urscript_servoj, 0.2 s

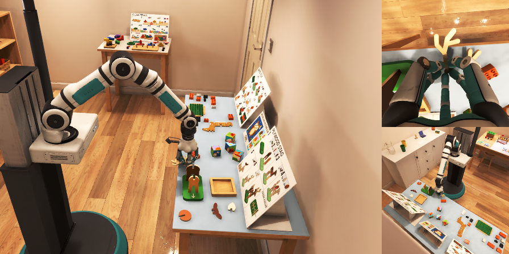R joints -14 47 92 0 41 -18, 622 138 39, 0 0 -100, 85 53 0, 17, tips 0 -16 145, 19 -7 146, 9 14 145, -10 13 145, -16 -6 145. Torso joints 644. Base. Camera 623 -1164 1048, 1 85 -52, 100 2 5
servoj([-0.2388, 0.8216, 1.6118, 0.0023, 0.7084, -0.3187])
rq_move(228)
set_thumb([0.000, -0.016, 0.145])
set_index([0.019, -0.007, 0.146])
set_middle([0.009, 0.014, 0.145])
set_ring([-0.010, 0.013, 0.145])
set_little([-0.016, -0.006, 0.145])
set_torso([0.644])
set_base([0.000, 0.000, 0.0000])

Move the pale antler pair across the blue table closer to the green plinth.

servoj([-0.2387, 0.8481, 1.5989, 0.0005, 0.6963, -0.3098])
rq_move(251)
set_thumb([0.000, -0.010, 0.142])
set_index([0.007, -0.002, 0.139])
set_middle([0.004, 0.004, 0.139])
set_ring([-0.002, 0.004, 0.138])
set_little([-0.006, -0.002, 0.139])
